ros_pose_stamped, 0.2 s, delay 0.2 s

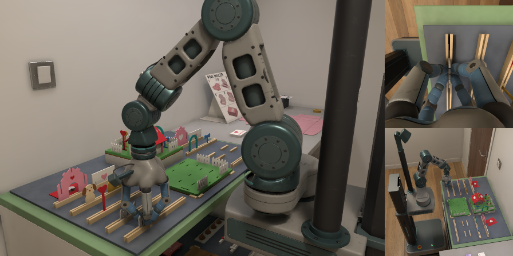R 340 239 43, 0 0 -100, 71 -71 0, 10, tips 0 -13 157, 16 0 157, 0 16 157, -13 0 158. Base. Camera -152 761 470, 54 -80 -27, -83 -56 0
pose: {position: {x: 0.3398, y: 0.2391, z: 0.0428}, orientation: {x: 0.924, y: 0.382, z: -0.001, w: 0.000}}
gripper: {position: 0.0099}
thumb: {thumb_x: 0.0000, thumb_y: -0.0131, thumb_z: 0.1574}
index: {index_x: 0.0157, index_y: 0.0000, index_z: 0.1572}
middle: {middle_x: 0.0000, middle_y: 0.0158, middle_z: 0.1572}
ring: {ring_x: -0.0128, ring_y: 0.0000, ring_z: 0.1576}
base: {forward: 0.0000, left: 0.0000, turn_left: 0.000}

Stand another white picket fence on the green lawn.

pose: {position: {x: 0.3425, y: 0.2202, z: 0.0748}, orientation: {x: 0.910, y: 0.414, z: 0.000, w: 0.001}}
gripper: {position: 0.0000}
thumb: {thumb_x: 0.0000, thumb_y: -0.0031, thumb_z: 0.1524}
index: {index_x: 0.0003, index_y: 0.0000, index_z: 0.1510}
middle: {middle_x: 0.0000, middle_y: -0.0002, middle_z: 0.1492}
ring: {ring_x: 0.0012, ring_y: 0.0000, ring_z: 0.1496}
